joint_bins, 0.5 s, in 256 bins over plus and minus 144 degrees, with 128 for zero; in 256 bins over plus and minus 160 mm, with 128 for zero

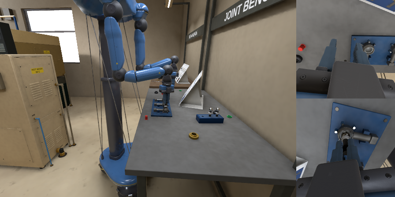R joints -23 -3 104 0 -101 75, 388 -86 92, 0 0 -100, -79 -61 0, 11. L joints 5 -7 118 0 -111 0, 382 241 147, 0 0 -100, 9 -100 0, 38. Torso joints 842. Base. Camera 568 -1009 424, -31 90 -31, 95 33 0

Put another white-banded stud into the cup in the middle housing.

128 128 129 128 127 128 77 128 128 128 128 128 128 103 128 128 128 128
